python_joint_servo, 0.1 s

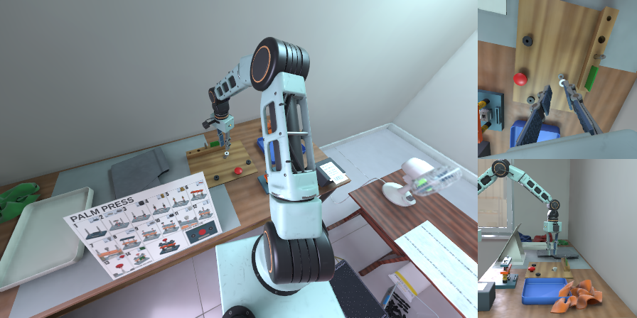R joints 9 48 24 86 -23 52 -104, 590 68 127, -1 0 -100, 80 60 -1, 30. Torso joints 406. Base. Camera -5 119 736, 62 -13 -78, -21 -98 0
arm.servo_j([0.160, 0.831, 0.426, 1.497, -0.401, 0.910, -1.822])
arm.gripper.move(0.030)
torso.move(0.406)
base.move(0.000, 0.000, 0.000)

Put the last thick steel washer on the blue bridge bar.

arm.servo_j([0.143, 0.894, 0.420, 1.484, -0.432, 0.853, -1.845])
